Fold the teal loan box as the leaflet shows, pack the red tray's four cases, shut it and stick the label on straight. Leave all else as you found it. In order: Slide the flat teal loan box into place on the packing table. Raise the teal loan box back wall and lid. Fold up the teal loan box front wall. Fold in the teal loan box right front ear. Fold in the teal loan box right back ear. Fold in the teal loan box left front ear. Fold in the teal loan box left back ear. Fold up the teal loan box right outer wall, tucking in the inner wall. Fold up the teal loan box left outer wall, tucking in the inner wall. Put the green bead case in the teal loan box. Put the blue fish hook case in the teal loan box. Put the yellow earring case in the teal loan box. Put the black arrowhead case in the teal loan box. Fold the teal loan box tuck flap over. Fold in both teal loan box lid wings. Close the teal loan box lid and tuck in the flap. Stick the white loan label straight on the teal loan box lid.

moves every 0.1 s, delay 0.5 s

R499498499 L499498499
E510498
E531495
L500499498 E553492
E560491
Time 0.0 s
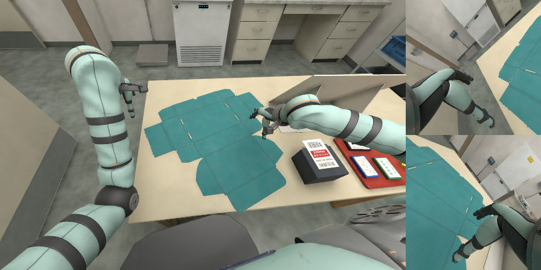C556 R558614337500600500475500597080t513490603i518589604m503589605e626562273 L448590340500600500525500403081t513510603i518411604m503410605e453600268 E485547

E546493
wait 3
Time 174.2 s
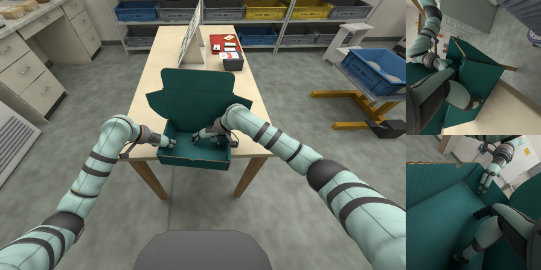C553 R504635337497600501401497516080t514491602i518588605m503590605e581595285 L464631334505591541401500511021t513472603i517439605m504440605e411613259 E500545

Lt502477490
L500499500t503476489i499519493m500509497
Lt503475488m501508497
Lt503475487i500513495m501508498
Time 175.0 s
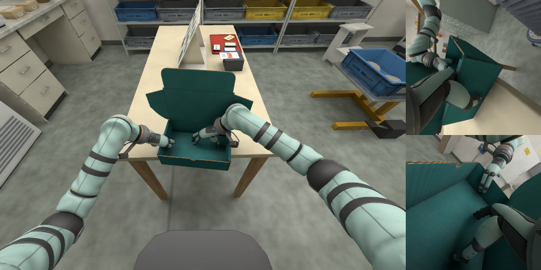C553 R505635337497600501401497516080t514491602i518588605m504589605e581595285 L464632334504591541401500511005t513467602i517451603m503449603e412613259 E500545

Lt504470482
Lt504469481i498517492m500508496
Rm503492502
Lt505468480i502518492m500509496
hold
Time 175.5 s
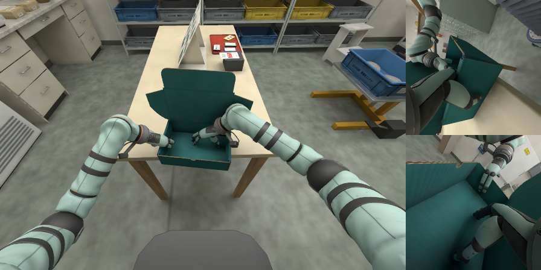C553 R505635337497600502401497516080t514491602i518588605m503590605e581596285 L464631335504591542401500511004t514467602i520451604m504450603e411613259 E500545

hold
hold
hold
Rm503493502
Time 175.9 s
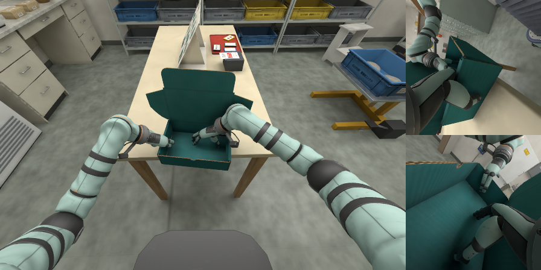C553 R505635337497600502401497516080t513491602i518588605m503589605e581596285 L464632334504591541401499511004t512467602i514451604m503451603e412613259 E500545

hold
hold
Rt497505501
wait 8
Rt497504500
Rm504494501 Lt505468480i503518491m501509495
hold
hold
Li501517492m501510495
hold
Rm503494503 Li499515493
Li496512495
hold
Li499515493m499510494
Rt497504501
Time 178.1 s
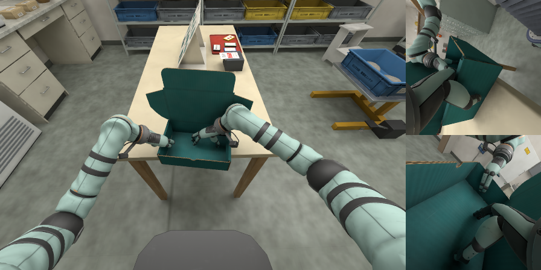C553 R505636337498600501401497516080t513491602i518588605m504590605e581595285 L464631335504591541401500511003t513467603i520452604m504451603e412613259 E500545

hold
Li496513494m501509495
hold
hold
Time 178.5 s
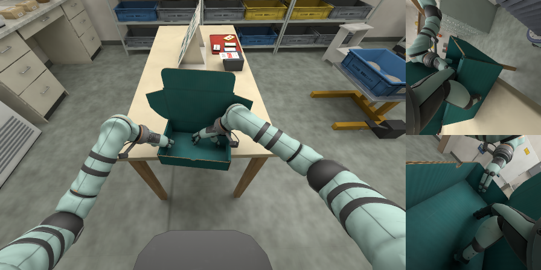C553 R505635337497600502401497516080t513491602i518588605m504590605e581596285 L464631335504591541401500511004t513467602i519451604m504451603e412613259 E500545

Lt505468480i498515493
hold
hold
Rt497503500
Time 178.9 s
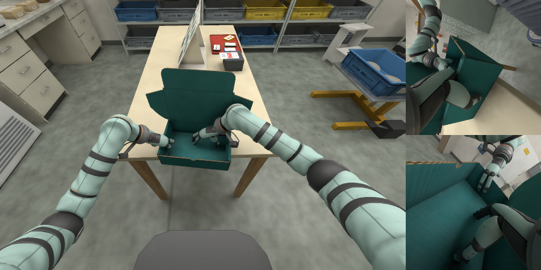C553 R505635337497600502401497516080t513491602i518588605m504589605e581595285 L464631334504591541401500511004t513467603i520451604m502451603e412613259 E500545

hold
hold
hold
hold
Rm502495501
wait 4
Rm503495502
Lm502511494
hold
hold
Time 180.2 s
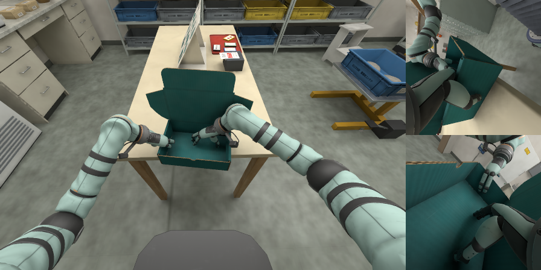C553 R505635337498600501401497516080t513491602i518588605m503589605e581595285 L464631334504591541401500511004t513467602i519451604m502451603e412613259 E500545

hold
Rm503495503
hold
hold
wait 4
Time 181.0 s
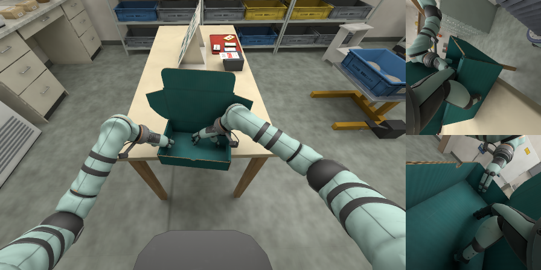C553 R505635337497600501401497516080t513491602i518588605m504589605e581595285 L464631335504591541401500511004t514467602i519451604m505451603e412613259 E500545

hold
Rm502496502
Lt506468479m499512493
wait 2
Lm502510494
hold
Rm503496501
hold
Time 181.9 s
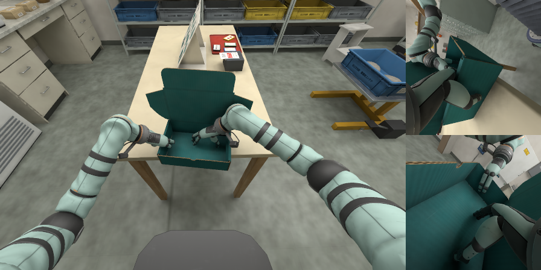C553 R505635337497600502401497516080t513491602i518588605m503589606e581596285 L464631335504591541401500511003t514467602i519451604m502451603e412613259 E500545

hold
L503502500
L503505500
L502507500
Rm503496502 L502508500t506469481m502511495
L503508500t505469481i498520489m502509497
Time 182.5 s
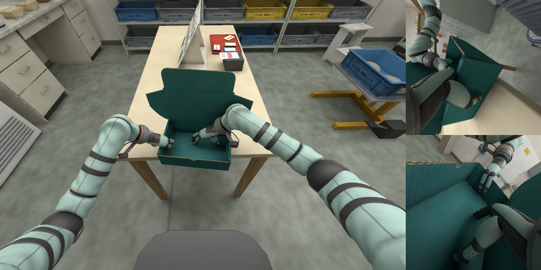C553 R505635337497600501401497516080t513491602i518588605m503590605e581595285 L464631334504591541401499511003t514467602i519451604m502451603e412613259 E500545

hold
hold
hold
hold
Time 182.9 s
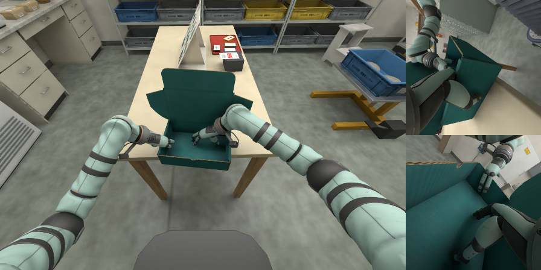C553 R505636337497600502401497516080t513491602i518588605m503590605e581596286 L464632335505591542401500511003t513467602i519451604m502451602e412613259 E500545

hold
hold
Rt498503500
hold
Rm504496502
Rt499503501
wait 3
Rm504496502 L502508501
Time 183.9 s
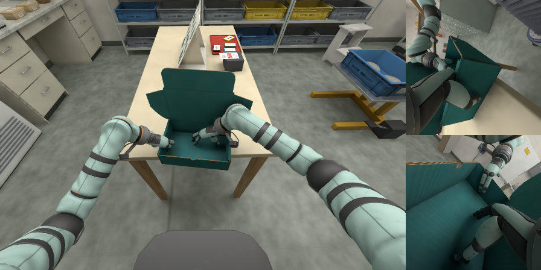C553 R505636338497600502401497516080t513491602i518588605m503590605e581596286 L464632335504591542401500511003t511467602i516452603m503451603e412614259 E500545

Rt499503500 L502509501t505474486i501515493m501506497
L502510502t504481492i501511496m500504499
L502511502t504485494i500508497m500503499
L502511501t503487495i499506498m500501500
L502511501t503489496i500504498
Rm505495502 Lt503490497i500503499m500500501
Lt503491498i500502500
Lt503492498
Rt499502500 Li500501500
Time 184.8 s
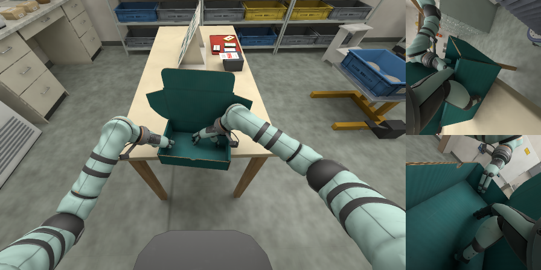C553 R505636338497600502401497516080t513492602i518588605m503590605e581596286 L464633335504591542401500511004t511468603i517452603m503451603e412614259 E500545

Lt503492498m500499500
Rm504494502
Lt503493498
Rt500503501
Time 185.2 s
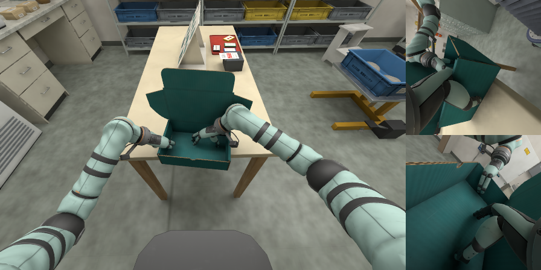C553 R505636338497600502401497516080t513492602i518588605m503590605e581596286 L464634335504591541401500511006t510470603i517452604m503451604e412614259 E500545

hold
hold
hold
hold
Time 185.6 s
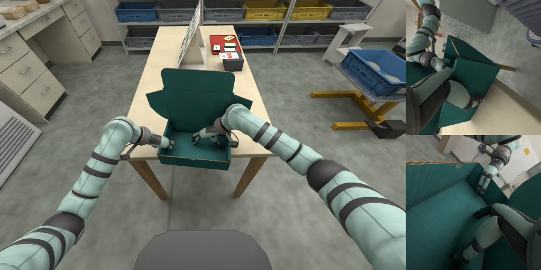C553 R504636338497600502401497516080t513492602i518588605m504590605e581596286 L464634335504591541401500511007t511470604i517452604m503450604e412614259 E500545

hold
Rt499502500m504494502
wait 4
Rm504493501
Rt500502500
hold
hold
L500507501
Rt500503501
Rm503493502
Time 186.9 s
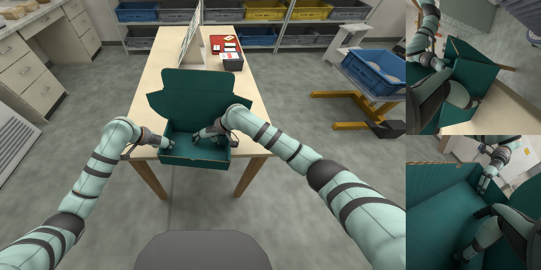C553 R504636338497600502401497516080t513491602i518588605m504590605e581596286 L464634335504591541401500511007t511470604i517452604m503450604e412614259 E500545

Rt500504501m503493503 Li500501500
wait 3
Rt500503500
Rt500502500
hold
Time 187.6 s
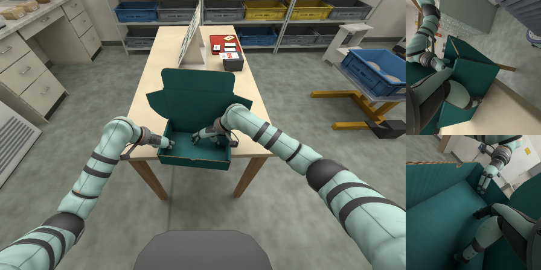C553 R504636337497600502401497516080t513492602i518588605m504590605e581595286 L464634335504591541401500511007t511470603i517452604m503450604e412614259 E500545

hold
Rm502493502
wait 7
Rm502493501
hold
hold
hold
hold
Rt501503501
Rm502493502
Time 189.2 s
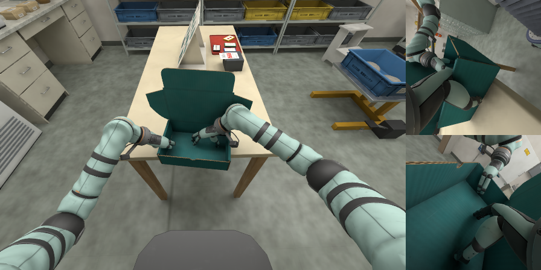C553 R504636337497600502401497515080t513491602i518588605m504590605e581596286 L464634335504591541401500511007t511470603i517452604m503450604e412614259 E500545

hold
hold
Rm502493503
hold
hold
hold
Rt501502500
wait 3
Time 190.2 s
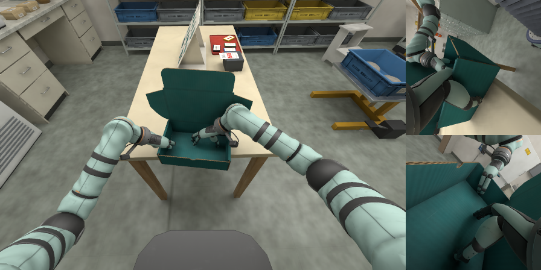C553 R504635337497600502401497515080t513492602i518588605m503590605e581595286 L464634335504591541401500511007t511470603i517452604m503450604e412614259 E500545

hold
hold
hold
Rm502493502
hold
hold
hold
hold
Rm502493501
hold
hold
Rm502493502
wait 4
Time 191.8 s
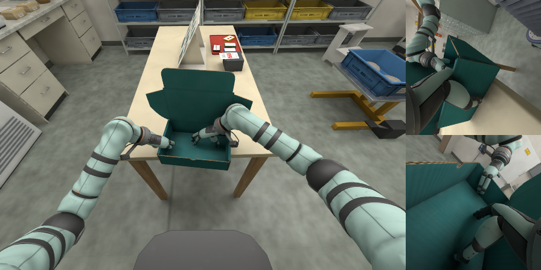C553 R504636337498600502401497515080t513491602i518588605m503590605e581595286 L464634335504591541401500511007t511470603i517452604m503450604e412614259 E500545

hold
Rt502503501
hold
Rm502493503
hold
Rt502502500
hold
hold
Rm502493502
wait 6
R499501495499504498500 L500503502
R497491491499508498500 L500500503501501500500t504484494i500507497m500503499
R496482490499509498500t499499502m502494501 L500497503t505472486i500515492m500507496
R496475491499508499500t498497502m499502499 L500494502501501500500t506467481i499520489m501510495
R499466497t498497500m498506498 L502494503t505471483i498519490
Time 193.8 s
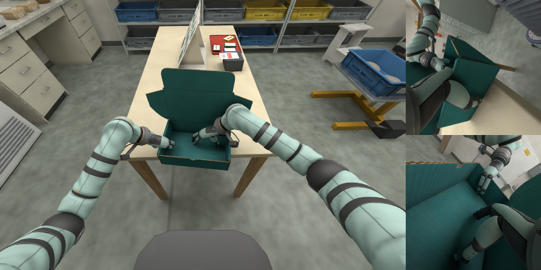C553 R504636337497600502401497515080t513491602i518588605m503590606e581596286 L464634335504591541401500511007t511470603i517452604m503450604e412614259 E500545

R503458506500500500500 L504497505501499499500t504476488i497515493m500508497
R506455514500497500500e499475517 L507499509500496499500t504477489i498514494
R508457520500495500500e495475517 L508499514500495500500
R509467523499494500500 L509499516500495500500t505474486i499517492m501510495
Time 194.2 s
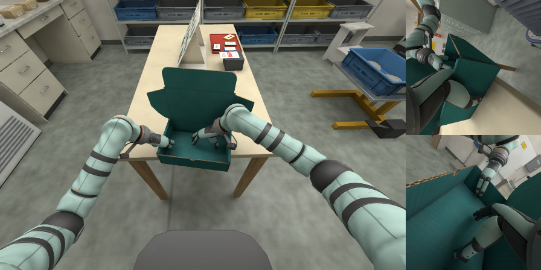C554 R503630333499600501404499526080t514491603i518588605m505583607e584594284 L464633334504591541401499512004t512468603i519452604m503450604e411612259 E500545

R509478523500495500500 L509499515500495500500t506470483i498519490m501511495
R507490517500496500500 L507499511501496501500t507467480i499521489m501512494
R508496509500497500500t500501501i500501500 L505499507501497500500
R524499498 L503499502t507470483i500519491m500511495e507502502
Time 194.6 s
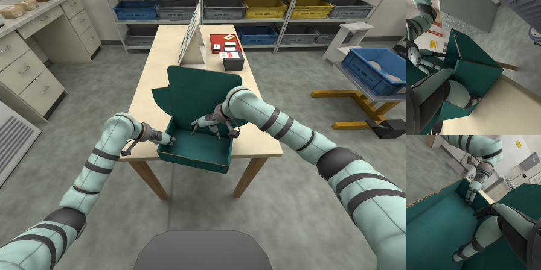C554 R505612337499600501403499526080t513489603i518588605m503589605e584583291 L466632339504591541400500508004t511467603i518452604m503450604e414612263 E500545

R542500488i500499500m500499500 Lt506476488i500514493m499509496
R551500484500501500500i500499500 Lt506477489i499513494
R552499483t500501500m500498500
R552500483m500499500 Lm500508497
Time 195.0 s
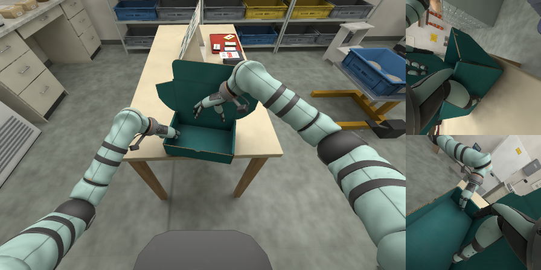C554 R508604346499600500402499518080t513489603i518588605m503589605e583578294 L469632345501591541400500502004t510467603i517453604m505450604e418611266 E500545

R551500484t500501500m500499500 Lt507473486i500516493m500509496
R551500484i500499501m500499500 Lt508469483i501518491m501511495
R551500484t500501501m500498500e529497471 Lt507471483i498517491
R551500484499501499500 Lt505476488i496513493m500508496
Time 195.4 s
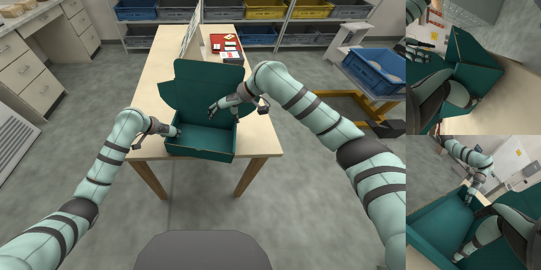C554 R526604341499600501402499519080t513490604i518587605m503588605e599578285 L470632345501591542400500501004t510468603i517453604m504450604e419612266 E500545

R551500484t500502501i500498500
R551499483m500499500
R551500483i500499500m500499500 Li498513494
R550502484m500499500
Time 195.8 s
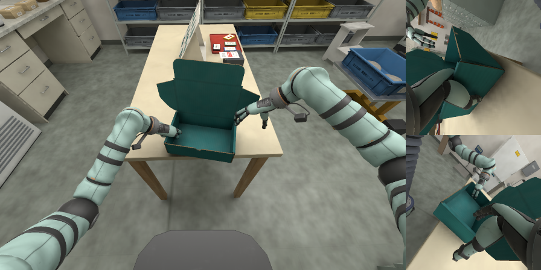C554 R549604334499600501402498519080t513492604i518587605m503587605e614577272 L470632345501591542400500501004t511468603i519453604m504450604e419612266 E500545

R550503484t500501500i500499500 Lt506475487i499515493m501509496
R551505484499501499500t500505501i500495501m500498500e511494475 Lt507471484i500517491m501511495
R550507484t500501500i500499500 Lt508468481i500519490m501512494
R549508484t500506501i500496501m500497500 Lt506474487i498515493m500510496
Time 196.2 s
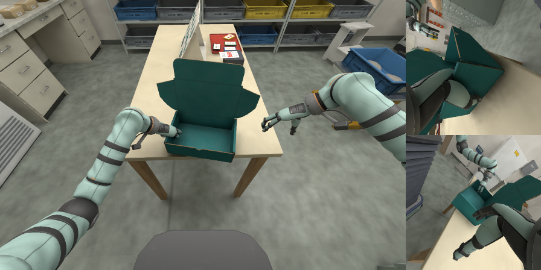C554 R571604327499600501402499520079t513493604i518585605m503586605e625572258 L470632345501591542400500501004t511468603i518453604m503450604e419612266 E500545

R550507483t500500499i500501499m500499500 Lt506477488i498513494m499508496
R550508483500501499500t500504500i500497500m500498500
R550508484t500498499i500501499m500499500 Lt508473486i502516493m500510496
R550508483i500501500 Lt507476488i500514494m501508496
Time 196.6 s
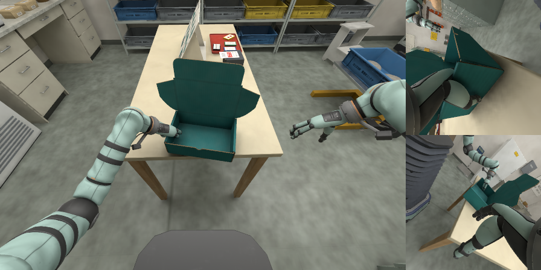C554 R594606321499600501402499520074t513496605i518582606m503584605e630568246 L470632345501591542400500501004t511468603i519453604m504450604e419612266 E500545

R546507484 Lt506476488
R528504490
Lt506474487i500515493m500509496
Lt507471484i501517491m500510495
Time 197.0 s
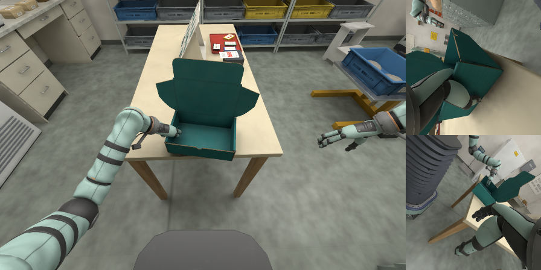C554 R616610314499600501402499521069t513499605i518580605m503582605e632566239 L470632345501591542400500501004t511468603i517453604m503450604e419612266 E500545

Lt508468481i501519490m500511495
Lt507474486i500515493m500509496
Lt506476488i500513494m500508496
R500498498 L499498499
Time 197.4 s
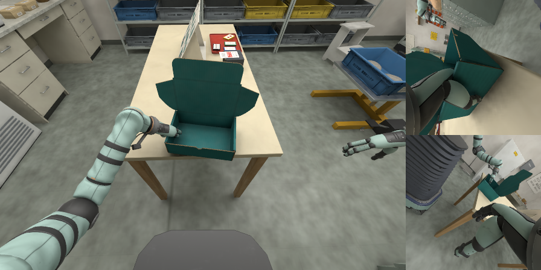C554 R632612309499600501402499521072t513497604i518582605m503582605e632565238 L469632345500591541400500501004t511468603i516452604m504450604e418612266 E500545

L499497498
R499498498
hold
hold
hold
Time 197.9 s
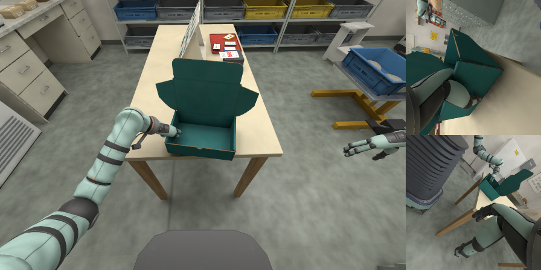C554 R632612309500600501402499521072t513497604i518582605m503582605e633565238 L469632345500591541400500501004t511468603i518453604m503450604e418612266 E500545

B500498501
B500495504
B500491507
B500487510
B500484513
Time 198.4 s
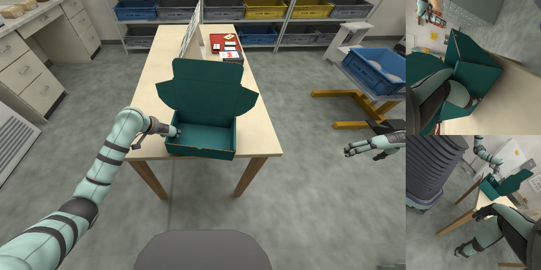C554 R632612308500600501402500521072t513497604i518582605m503582605e633565238 L469631345500591542400500501004t511468603i518453604m503450604e418612266 E500545

B501480516
B501476518
B500473521
B500470524
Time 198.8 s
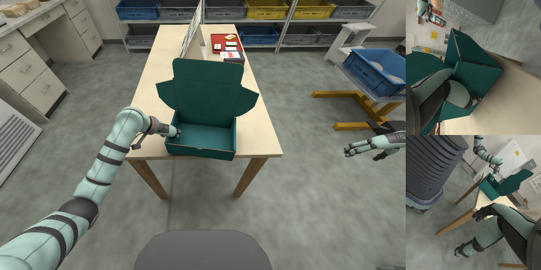C554 R632612308500600501402500521072t513497604i518582605m503582605e634565238 L470632345501591542400500501004t511468603i518453604m503450604e420612266 E500545

B501467526
B501463529
B501460532
B502457534
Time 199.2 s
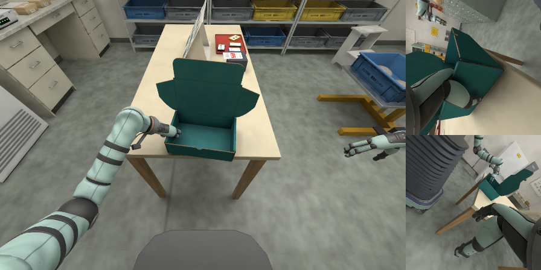C554 R632612308500600501402500521072t513497604i518582605m503582605e635565239 L470632345501591541400500501004t511468603i518453604m503450604e420612265 E500545

B502454536
B502451538
B502448540
B502445542
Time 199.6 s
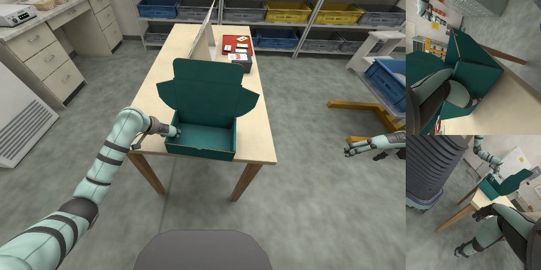C554 R632612309500600501402500521072t513497604i518582605m503582605e635565240 L470632345501591542400500501004t511468603i518453604m503450604e420612265 E500545

B503443545
B503441547
B503439548
B503437549
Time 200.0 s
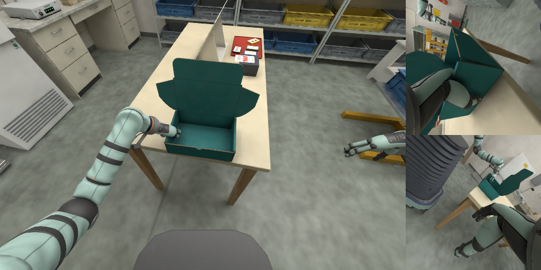C554 R632612309500600501402500521072t513497604i518582605m503582605e636565240 L470631345501591542400500501004t511468603i518453604m503450604e421612265 E500545

B503435551
B503433552
B504432553
B504431555
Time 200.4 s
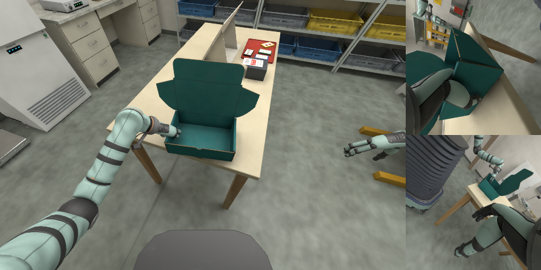C554 R632612309500600501402500521072t513497604i518582605m503582605e636565241 L470632345501591542400500501004t511468603i518453604m503450604e421612265 E500545

B504429556
B504428556
B504427557
B504427558
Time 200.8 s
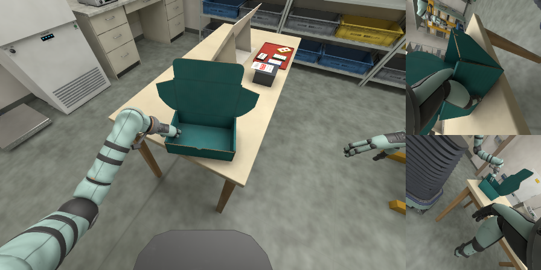C554 R632612309500600501402500521072t513497604i518582605m503582605e636565241 L470631345501591542400500501004t511468603i518453604m503450604e421612265 E500545

B504426558
L499499500 B504426558
B504427558
B504426558
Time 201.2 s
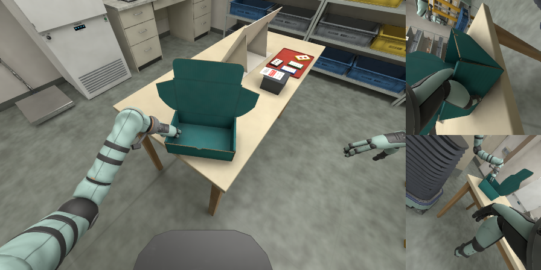C554 R632612309500600501402500521072t513497604i518582605m503582605e636565241 L470631345501591542400500501004t511468603i518453604m503450604e421612265 E500545

B505426558
B505427558
B504427557
B504428556
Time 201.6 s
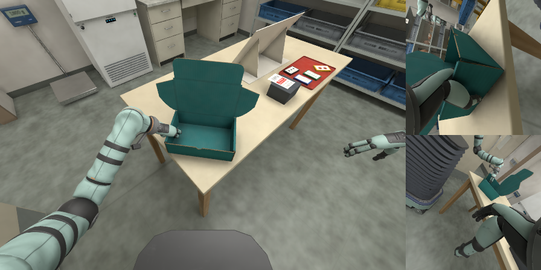C554 R632612309500600501402499521072t513497604i518582605m503582605e636565241 L469631345500591542400500501004t511468603i518453604m503450604e421612265 E500545

B504429555
B503431554
B503432554
B504434552
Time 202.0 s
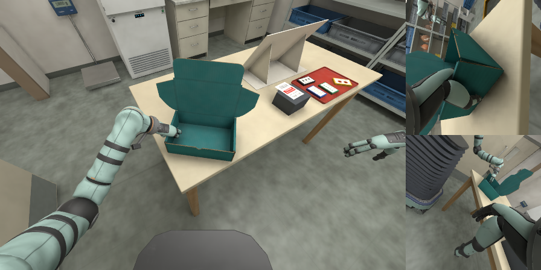C554 R632613309500600501402499521072t513497604i518582605m503582605e636565241 L469631345500591542400500501004t511468603i518453604m503450604e421612265 E500545

B504435551
B503437549
B503439548
B503441546
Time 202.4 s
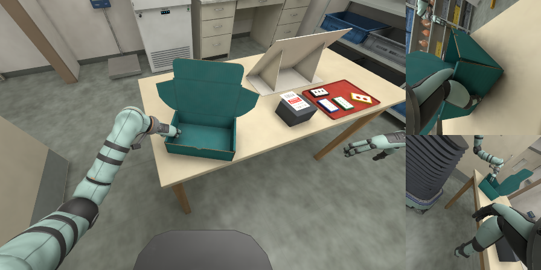C554 R632612309500600501402499521072t513497604i518582605m503582605e636565241 L469631345500591542400500501004t511468603i518453604m503450604e421612265 E500545

B502443545
B502446543
B502449540
B502451538
